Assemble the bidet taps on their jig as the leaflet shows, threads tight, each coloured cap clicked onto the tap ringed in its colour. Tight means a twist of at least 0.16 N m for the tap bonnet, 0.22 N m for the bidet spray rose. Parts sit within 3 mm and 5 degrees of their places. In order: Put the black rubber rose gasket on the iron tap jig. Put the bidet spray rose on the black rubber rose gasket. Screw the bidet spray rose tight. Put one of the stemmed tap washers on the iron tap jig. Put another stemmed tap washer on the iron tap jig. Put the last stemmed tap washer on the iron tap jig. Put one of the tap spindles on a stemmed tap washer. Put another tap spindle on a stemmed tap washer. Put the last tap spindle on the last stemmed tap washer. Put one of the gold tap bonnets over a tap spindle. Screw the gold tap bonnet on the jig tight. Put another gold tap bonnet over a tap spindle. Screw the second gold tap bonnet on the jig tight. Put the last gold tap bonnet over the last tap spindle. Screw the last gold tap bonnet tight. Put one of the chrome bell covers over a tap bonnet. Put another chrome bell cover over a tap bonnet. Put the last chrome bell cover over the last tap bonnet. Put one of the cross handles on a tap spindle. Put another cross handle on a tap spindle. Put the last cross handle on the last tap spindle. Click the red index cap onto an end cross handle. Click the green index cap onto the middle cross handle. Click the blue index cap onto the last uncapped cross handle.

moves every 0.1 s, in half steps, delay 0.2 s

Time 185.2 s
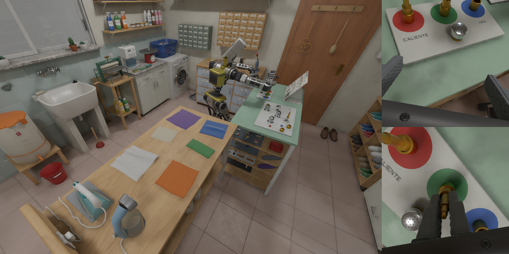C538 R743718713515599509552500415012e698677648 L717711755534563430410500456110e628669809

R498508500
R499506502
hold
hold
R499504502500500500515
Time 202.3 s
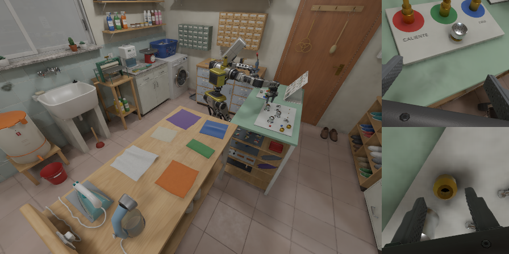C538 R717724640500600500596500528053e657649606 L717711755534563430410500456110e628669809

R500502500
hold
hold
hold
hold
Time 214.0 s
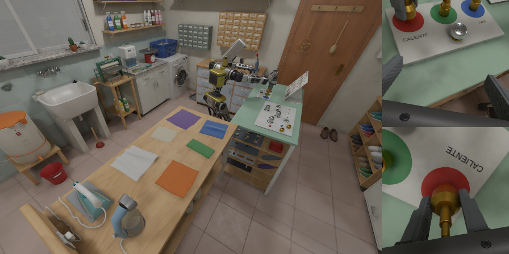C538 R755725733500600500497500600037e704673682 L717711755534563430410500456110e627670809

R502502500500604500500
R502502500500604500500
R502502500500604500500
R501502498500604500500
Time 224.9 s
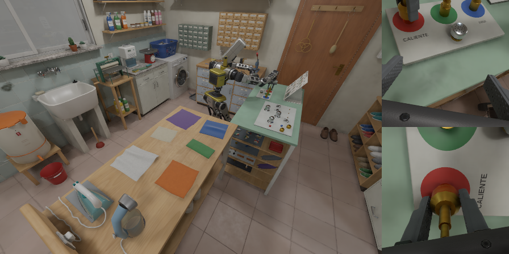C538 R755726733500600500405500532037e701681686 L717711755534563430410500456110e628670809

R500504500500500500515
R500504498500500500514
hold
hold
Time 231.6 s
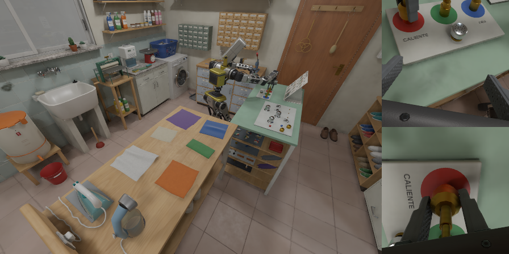C538 R755726733500600500592500460037e703676683 L717711755534563430410500456110e628669809

R500502498500598500500
R500502498500598500500
R500502498500598500500
R500502498500600500500
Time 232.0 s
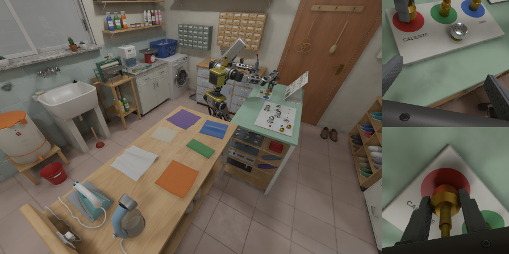C538 R755726733501600500531500405037e703677684 L717711755534563430410500456110e628669809

R500502500500600500500
R500502500500598500500
R500502500500598500500
R500504500500598500500
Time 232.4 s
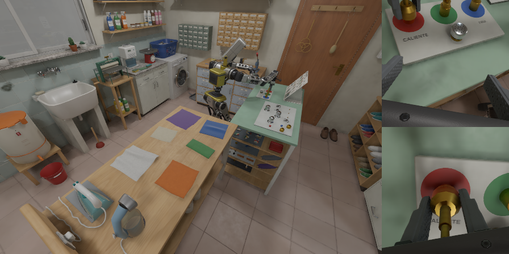C538 R755726733501600500458500409037e702678684 L717711755534563430410500456110e628669809

R500504500500598500500
R500504500500600500500
R500504500502600500500
R500504500502596500500
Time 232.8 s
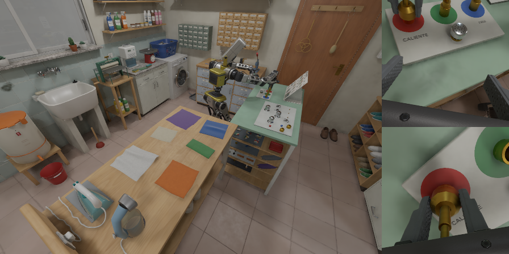C538 R755726733500600500408500462037e702679685 L717711755534563430410500456110e628669809

R500504500500578500500e497514505
R500504500500556500500
R500504500500530500500
hold
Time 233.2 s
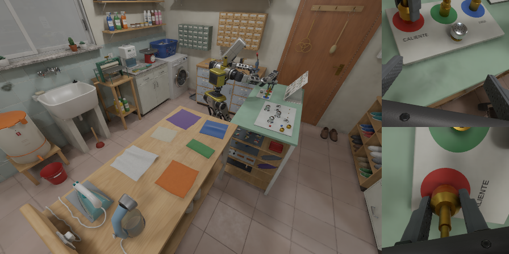C538 R755726733500600500403500525037e701681686 L716712755534563430410500456110e628670809

hold
R500504500500500500514
hold
hold
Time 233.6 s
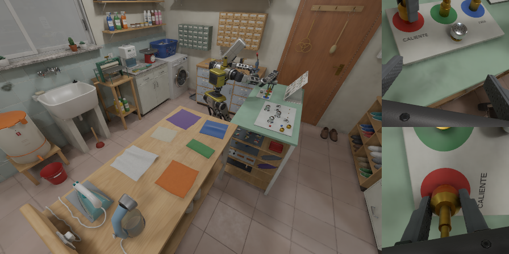C538 R755726733500600500406500533037e701681686 L717711755534563430410500456110e627670809

hold
R500498500500494500500
R500498500500466500500
R500500500500436500500
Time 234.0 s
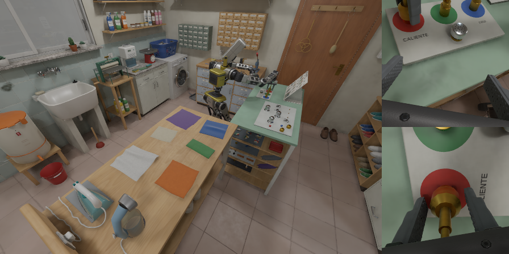C538 R755727733500600500406500533051e701681686 L717711755534563430410500456110e627670809

R500500500500414500500
R502500500500404500500
R502498500500400500500
R500498500500398500500
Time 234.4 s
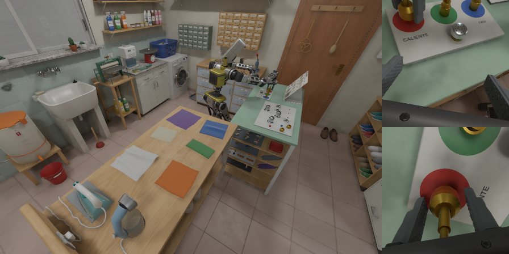C538 R755727733500600500402500482051e702680685 L717711755534563430410500456110e627670809

R500500500500396500500
R500500500500398500500
R500500500500398500500
R500498502500398500500
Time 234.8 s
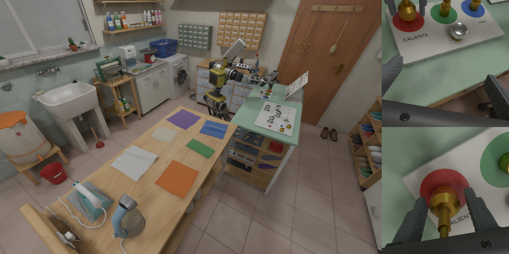C538 R755726733500600500435500424051e702679684 L717711755534563430410500456110e627670809

R500500500500398500500
R500500500500398500500
R500500500500398500500
R500500500500398500500
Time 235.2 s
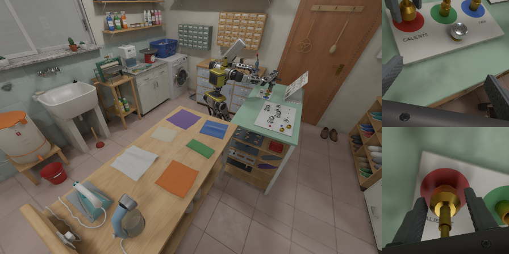C538 R755726733500600500516500401051e703677683 L717711755534563430410500456110e627670809

R500500500500398500500
R500500500500398500500
R500500502500398500500
R500500502500398500500
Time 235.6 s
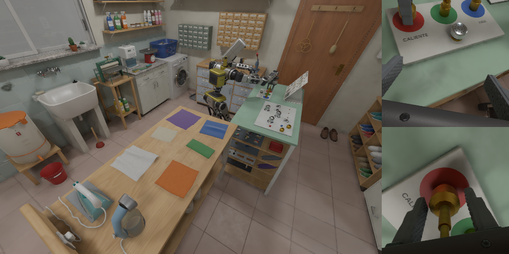C538 R755726733501600500574499433051e703676683 L717711755534563430410500456110e627670809

R500500500500398500500
R500500498500398500500
R500500498498396500500
R500498500498396500500
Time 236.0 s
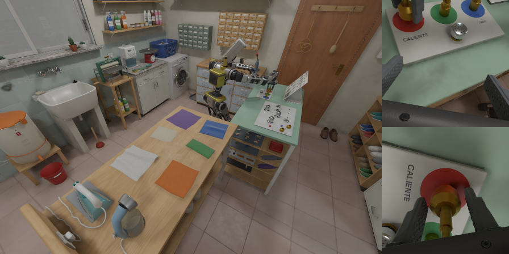C538 R755726733501600500599499513051e703674682 L717711755534563430410500456110e627670809

R500500500500398500500
R500500500500398500500
R500500500500398500500
R500498502500400500500
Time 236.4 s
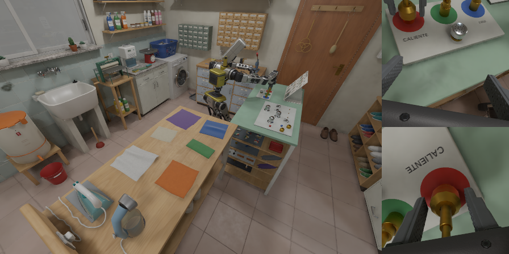C538 R755726733501600500568500573051e704673682 L717711755534563430410500456110e627670809

R500498500500408500500
R500500500498424500500
R500500500498456500500
R498500500500484500500
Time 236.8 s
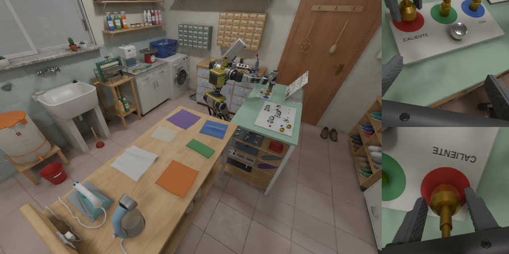C538 R755726733501600500501500600051e704672682 L717711755534563430410500456110e627670809

hold
R500500500500500500496
hold
R500500500500500500496
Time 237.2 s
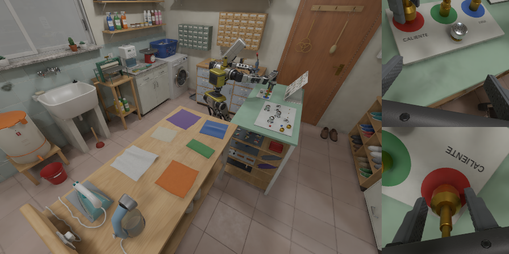C538 R755726733501600500481500598051e704672682 L717711755534563430410500456110e627670809

hold
R500502500500502502496
hold
R500500500500500500496
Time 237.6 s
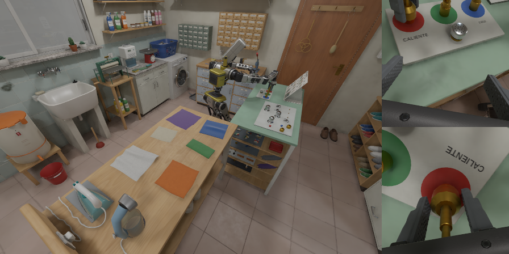C538 R755726733501600500481500598039e704672682 L717711755534563430410500456110e627670809

hold
R500498500500500500496
hold
R500498500500504500500e499508502
R500500500500522500500
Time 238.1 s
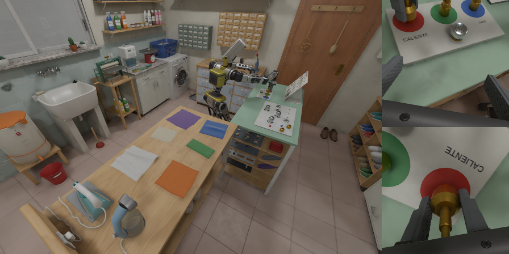C538 R755726733500600500481500598037e704672682 L717711755534563430410500456110e627670809

R500500500500544500500
R500500500500572500500
R500500500500594500500
R500500500500602500500
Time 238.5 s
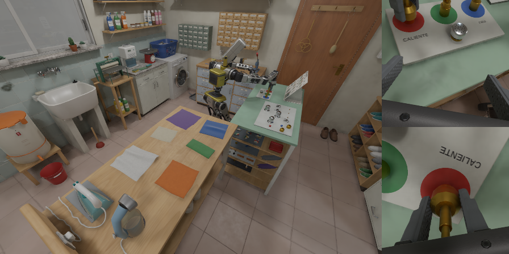C538 R755726733500600500498500600037e703673682 L717711755534563430410500456110e627670809

R500500498500602500500
R500500498500602500500
R500500498500604500500
R500500498500604500500
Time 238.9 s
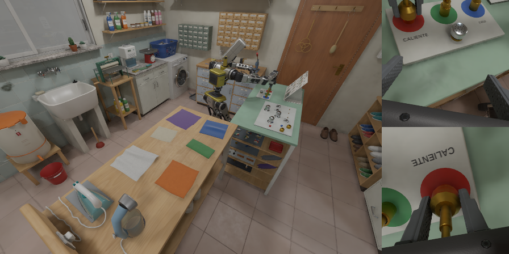C538 R755726733500600500573500569037e703674683 L717711755534563430410500456110e627670809

R500500498500604500500
R500500498500604500500
R500500498500604500500
R500500498500604500500
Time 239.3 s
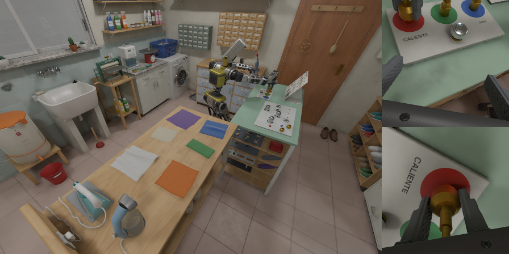C538 R755726733500600500600500497037e703675683 L717711755534563430410500456110e627670809

R500500498500604500500
R500500498500604500500
R500500498500600500500
R500500500500582500500e497510505
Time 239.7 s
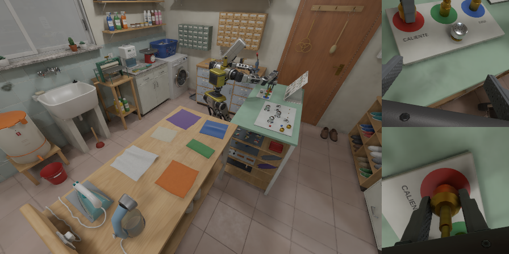C538 R755726733500600500569500427037e703676683 L717711755534563430410500456110e627670809

R500500500500562500500
R500500500500536500506
hold
hold
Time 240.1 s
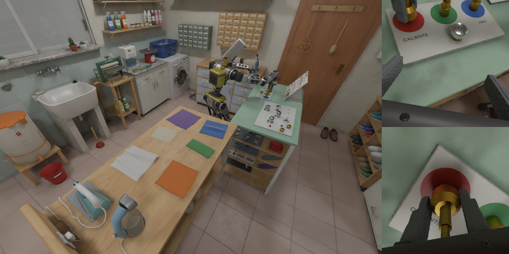C538 R755726733500600500522500402038e703677684 L717711755534563430410500456110e628670809

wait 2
R500500500500502500490
hold
R500500500500504500500
hold
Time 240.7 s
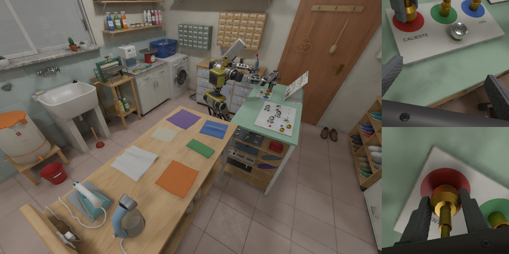C538 R755726733500600500520500402038e703677684 L717711755534563430410500456110e628670809

R500500500500506500500
R500502500500508500500
hold
hold
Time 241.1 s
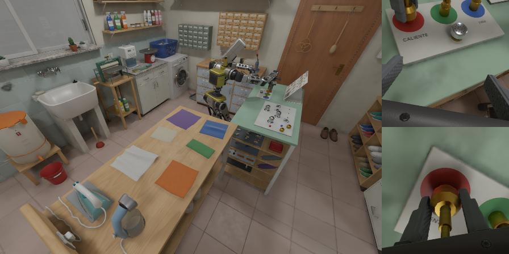C538 R755726733500600500517500402038e703677684 L717711755534563430410500456110e628670809

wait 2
R502502500500504500514
R502502500500504500512
R500500500500502500500
hold
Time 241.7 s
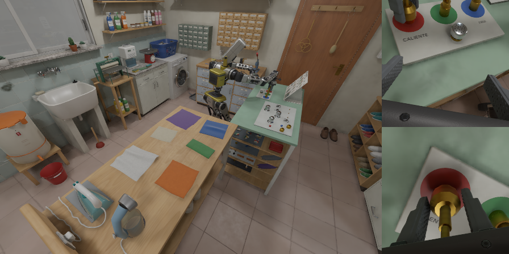C538 R755726733500600500516500401052e703677684 L717711755534563430410500456110e628670809

hold
hold
R502488500
R500474500
R500452500
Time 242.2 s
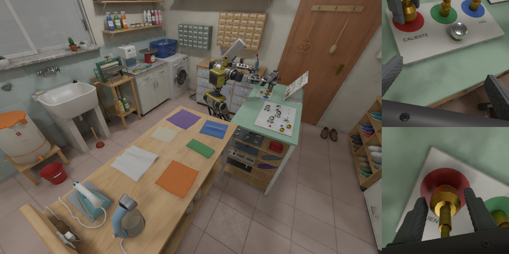C538 R755726733500600500516500401050e703677684 L717711755534563430410500456110e628670809

R500434498
R498418499
R497412495
R492422475498504499500
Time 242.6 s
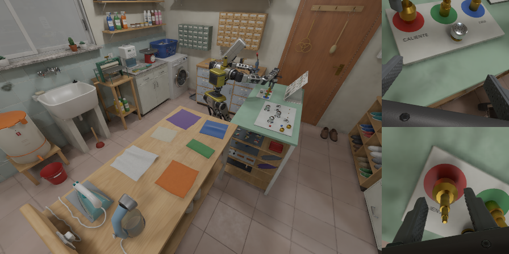C538 R755715733500600500516500401050e704671684 L717711755534563430410500456110e628670809

R488444451497510497500
R485472430499516496500e504490419
R481494414497518497500e497484396
R479504406497520497500e490486393
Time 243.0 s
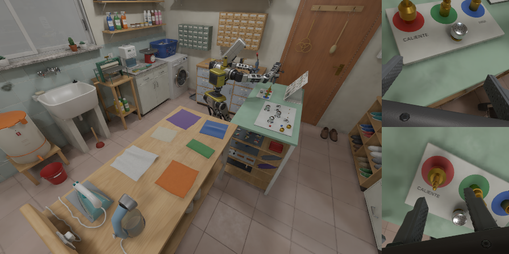C538 R753699726503600499511499401050e705666673 L717711755534563430410500456110e628670809

R476506405497520497500
R477506407497518495500
R477506409497518495500
R477506409497520497500
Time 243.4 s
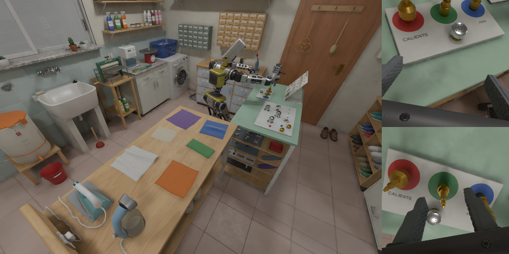C538 R748700705506600496496496400050e701665651 L717712755534563430410500456110e627670809

R477504409497520497500
R475504407495518497500
R475502407497518495504
R475504407497520495500
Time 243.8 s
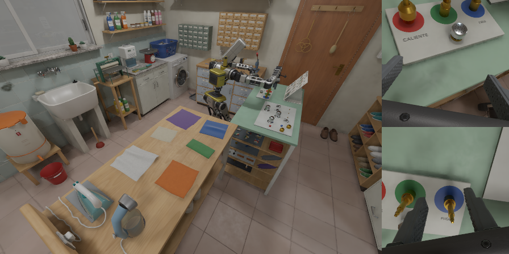C538 R743701685509599493481495402050e692665633 L717711755534563430410500456110e627670809

R475504407497520495500
R477502407497518497497
R479500406497518497500
R479500406497518495500
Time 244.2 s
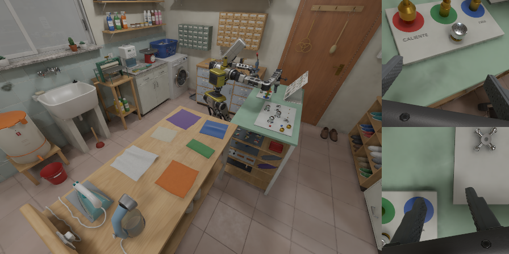C538 R737702665512599489467493406054e680662619 L717711755534563430410500456110e627670809

R478500404495518495500
R478500404497520495500
R476500405497520495500
R476500405497518495500
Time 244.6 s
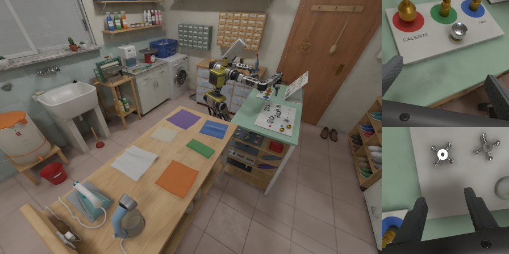C538 R733702646514598485456492411051e669658611 L717711755534563430410500456110e627670809

R477500407497518495500
R477500407497520495500e444492481
R479502406497520495500
R479504408497518495500
